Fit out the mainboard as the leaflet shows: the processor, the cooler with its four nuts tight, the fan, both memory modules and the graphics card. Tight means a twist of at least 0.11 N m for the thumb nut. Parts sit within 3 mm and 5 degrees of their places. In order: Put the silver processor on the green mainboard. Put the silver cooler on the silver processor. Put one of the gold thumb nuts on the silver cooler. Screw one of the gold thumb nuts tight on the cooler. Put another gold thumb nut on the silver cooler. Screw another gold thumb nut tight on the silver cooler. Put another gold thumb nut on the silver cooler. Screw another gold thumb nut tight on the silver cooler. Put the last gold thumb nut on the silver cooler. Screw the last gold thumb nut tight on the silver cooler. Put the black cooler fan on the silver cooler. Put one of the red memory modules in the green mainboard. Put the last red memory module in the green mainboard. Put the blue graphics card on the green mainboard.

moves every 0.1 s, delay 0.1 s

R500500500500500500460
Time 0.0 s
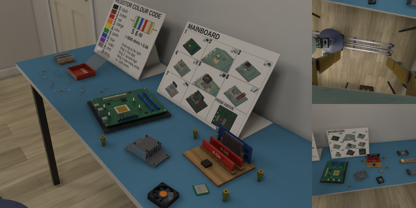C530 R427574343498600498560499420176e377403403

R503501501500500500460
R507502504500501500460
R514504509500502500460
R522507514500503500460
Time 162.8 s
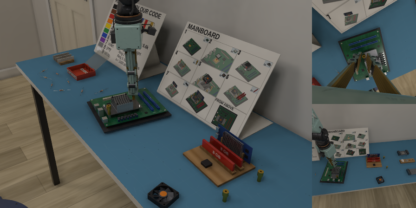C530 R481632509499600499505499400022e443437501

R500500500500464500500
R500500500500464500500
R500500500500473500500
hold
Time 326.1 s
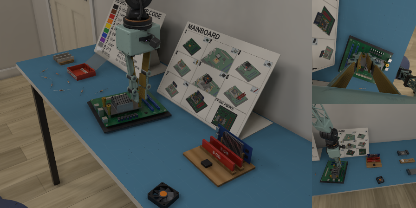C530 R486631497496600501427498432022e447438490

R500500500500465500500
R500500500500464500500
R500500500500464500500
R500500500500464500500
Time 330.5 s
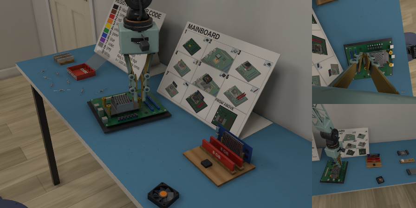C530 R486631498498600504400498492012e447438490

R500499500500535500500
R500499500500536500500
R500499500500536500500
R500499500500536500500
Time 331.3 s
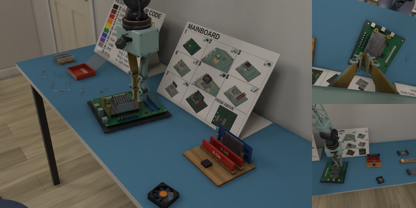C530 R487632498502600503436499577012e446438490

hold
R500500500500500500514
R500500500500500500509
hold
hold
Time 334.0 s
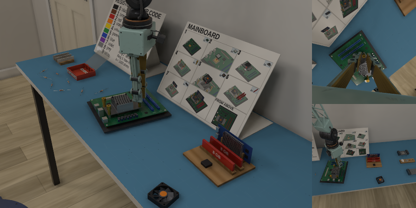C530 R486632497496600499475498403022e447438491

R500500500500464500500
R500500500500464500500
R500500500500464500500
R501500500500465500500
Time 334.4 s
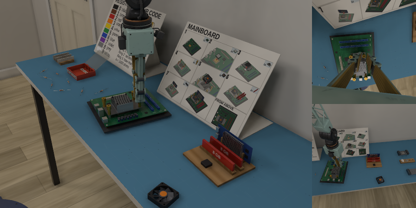C530 R487632496497600498528499404022e446438491

R501500500500470500500
R500500500500483500500
hold
hold
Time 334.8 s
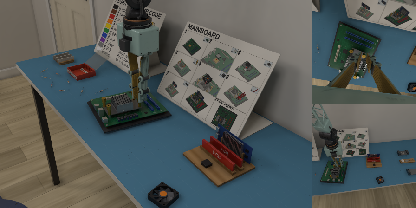C530 R487632496498600497564499423022e446438491

hold
hold
R500500500500500500478
hold
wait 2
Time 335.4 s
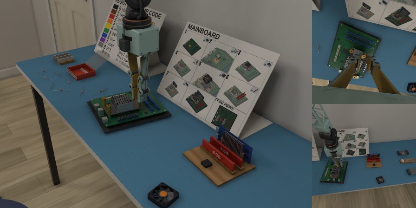C530 R487632496498600497564499423014e446438491

hold
hold
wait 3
R500500500500506500500
R500500501500519500500
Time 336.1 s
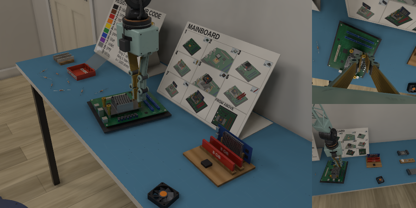C530 R487632496498600497564499423012e446438491

R500500501500530500500
R500500500500535500500
R501500500500536500500
R500500500500536500500
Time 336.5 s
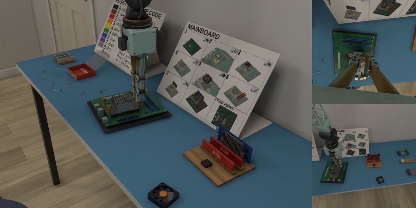C530 R487632496497600497531498405012e446438491

R500500500500536500500
R500500500500536500500
R500500500499536500500
R500500500499536500500
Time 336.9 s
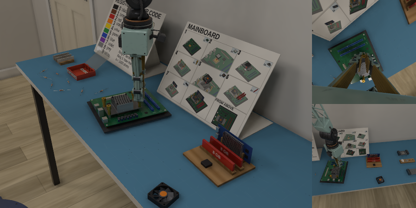C530 R486632497496600499479498402012e447438491

R500500500500536500500
R500500500500536499500
R500500500500536499500
R500500500500536500500
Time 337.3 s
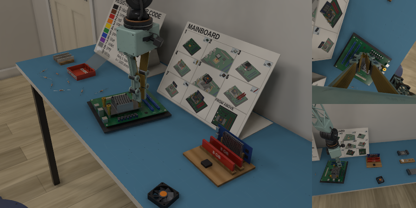C530 R486632497496600501432498426012e447438491

R501500500501536500500
R501500500500536500500
R500499501499536500500
R500499501500536500500
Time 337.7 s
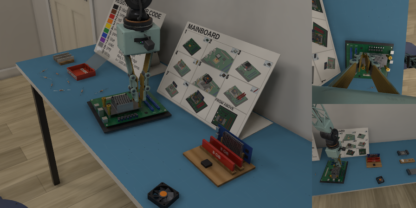C530 R486632498497600503404498470012e447438490

R499499501501536500500
R499499499500536500500
R499499498499536500500
R499499498500536500500
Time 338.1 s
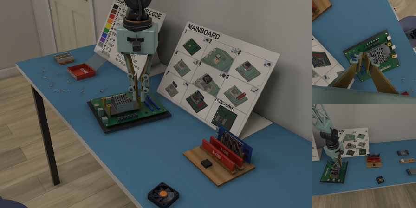C530 R486632498499600504403498522012e447438490

R499499499500536500500
R501499499499536500500
R501499500499528501500
R501499500500514500500
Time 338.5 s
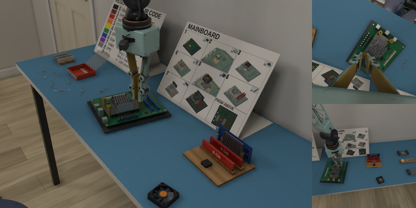C530 R487632498501600503427499569012e446438490

hold
hold
R500500500500500500514
R500500500500500500509
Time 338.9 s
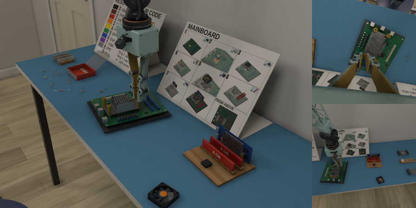C530 R487632498502600503436499577012e447438490

hold
hold
hold
hold
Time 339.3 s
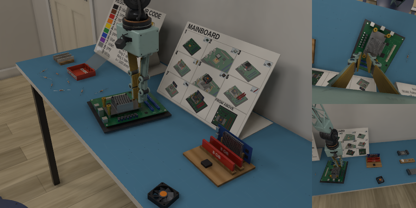C530 R487632498502600503436499577022e447438490

hold
R500500500500492500500
R500500500500478500500
R500500500500468500500
R500500500500464500500
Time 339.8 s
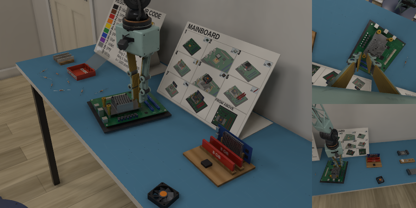C530 R487632498501600503422499563022e447438490

R500500500500464501500
R500500500500464501500
R500500500500464500500
R499500500500464500500
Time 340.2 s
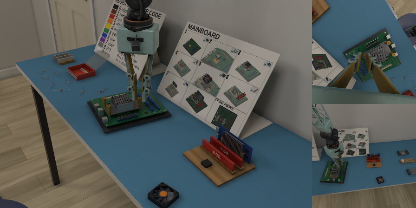C530 R487632498498600503401498515022e447438490

R499500500500464500500
R500500500500464500500
R500500500500464500500
R500500500500464500500
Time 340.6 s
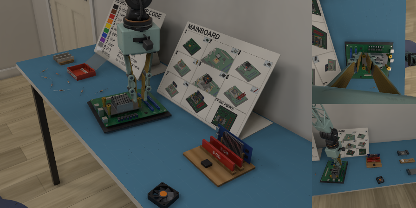C530 R486632497497600502407498463022e447438490

R500500500500464500500
R499500500500464500500
R499500500500464500500
R500500500500464500500
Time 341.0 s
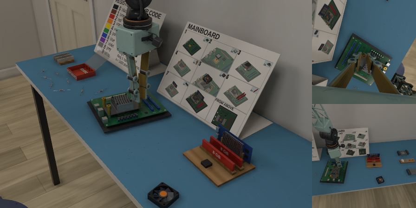C530 R486632497496600501439498421022e447438491

R500500499500464500500
R501500500500464500500
R500500500500464500500
R500500500499464500500
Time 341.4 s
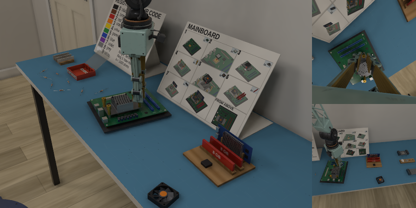C530 R486632496497600499487499401022e447438491

R500500500499464500500
R501500501500464500500
R500500500500465500500
R500500500500465500500
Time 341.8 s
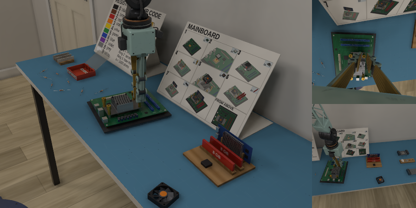C530 R487632496498600497538498408022e446438491

R500500500500475500500
R501500500500489500500
hold
R500500500500500500500
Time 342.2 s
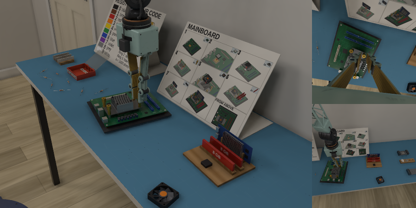C530 R487632496499600496564498423022e446438491

hold
hold
hold
R500500500500500500478
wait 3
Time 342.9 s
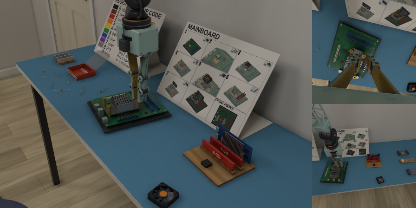C530 R487632496498600496564498423013e446438491

hold
hold
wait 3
R500500500500505500500
R500500500500518500500
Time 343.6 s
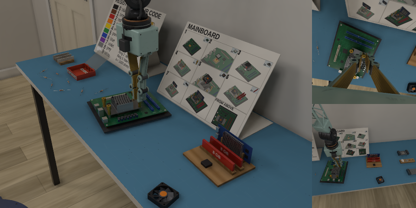C530 R487632496498600496563498423012e446438491

R500500500500530500500
R500500500500535500500
R500500500500536500500
R500500500500536500500
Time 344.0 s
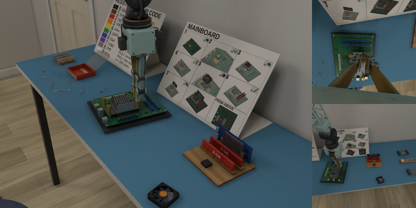C530 R487632496497600497526498403012e446438491

R500500500500536500500
R500500500500536500500
R500500500500536500500
R500500500500536500500
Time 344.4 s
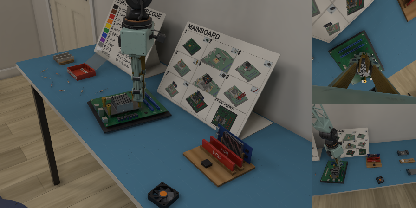C530 R486632497496600499473498404012e447438491

R500500500500536500500
R500500500500536500500
R500500500500536500500
R500500500500536500500
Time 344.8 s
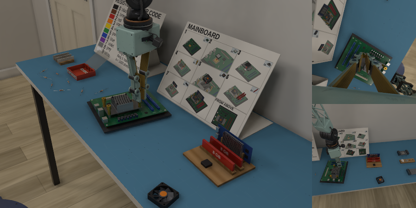C530 R486632497496600501428498430012e447438491

R500500500500535500500
R500500500499536500500
R500500500499536500500
R500500500500536500500
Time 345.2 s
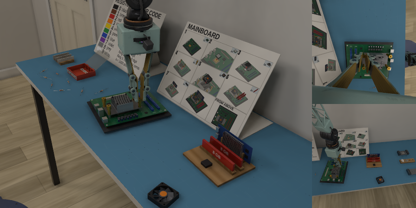C530 R486632498497600502403498476012e447438490

R500499500501536499500
R500499500500536499500
R501499500499536500500
R501499500500536501500
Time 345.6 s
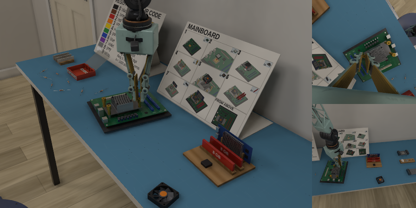C530 R486632498500600503404499528012e447438490

R500499501501536500500
R500499500500536499500
R500499499499529499500
R500500499500516500500
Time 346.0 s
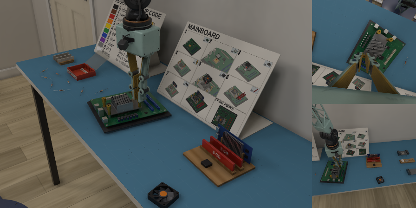C530 R487632498501600503430499572012e447438490

hold
hold
R500500500500500500514
R500500500500500500509
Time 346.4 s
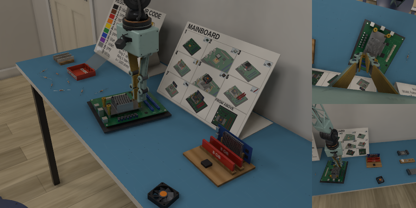C530 R487632498502600503437499577012e447438490

hold
hold
hold
hold
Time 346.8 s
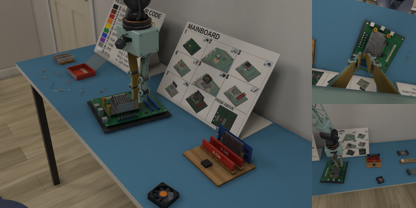C530 R487632498502600503437499577022e447438490

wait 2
R500500500500494500500
R500500500500480500500
R500500500500468500500
R500500500500464500500
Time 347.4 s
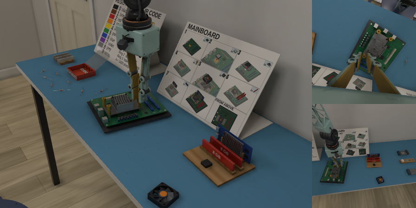C530 R487632498501600503424499564022e447438490

R500500500500464500500
R500500500500464500500
R500500500500464500500
R500500500500464500500
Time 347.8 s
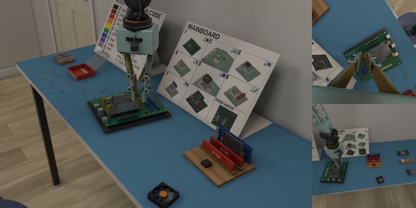C530 R486632498499600503401499517022e447438490

R500500500500464501500
R499500500500464501500
R499500500500464500500
R499500500500464500500
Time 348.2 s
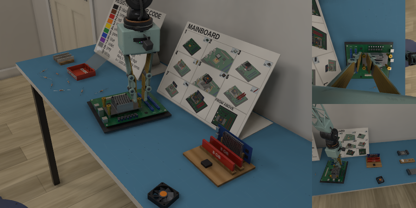C530 R486632497497600502407498465022e447438490

R500500500500464500500
R501500500500465500500
R500500500500464500500
R500500501500464500500
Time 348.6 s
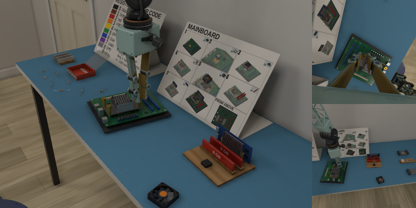C530 R486632497496600501437498422022e447438490

R500500501500464500500
R500500500500464500500
R500500499500464500500
R500500500500464500500
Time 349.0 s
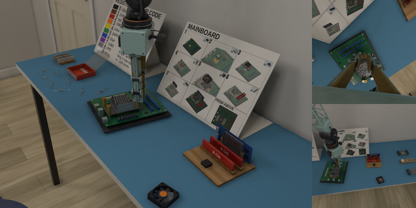C530 R486632497496600499485498401022e447438491

R500500500500464500500
R500500500500464500500
R500500500500464500500
R500500500500465500500
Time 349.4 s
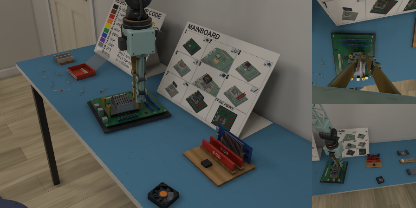C530 R487632496497600497537499407022e447438491

R500500500500474500500
R500500500500487500500
hold
hold
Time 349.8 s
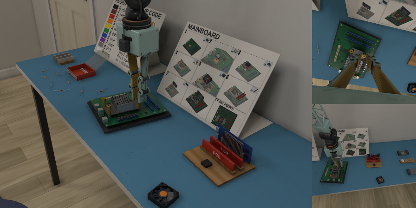C530 R487632496498600497564499423022e446438491

hold
R501500500500501500478
hold
R500500500
hold
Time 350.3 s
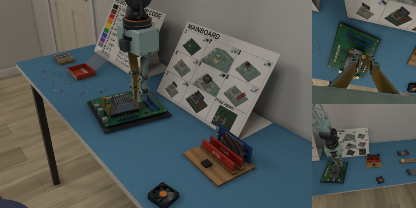C530 R487632496498600497563499422013e447438491

hold
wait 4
R500500500500503500500
R500500500500516500500
R500500500500529500500
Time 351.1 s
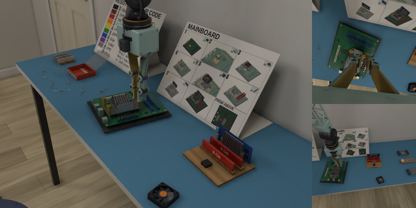C530 R487632496498600497562499421012e447438491

R500500500499535500500
R500500500499536500500
R500500500500536500500
R500500499501536500500
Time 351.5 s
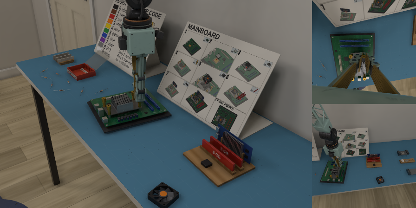C530 R487632496497600497520498402012e447438492

R500500499500536499500
R499500500499536499500
R499500501499536500500
R499500501501536501500
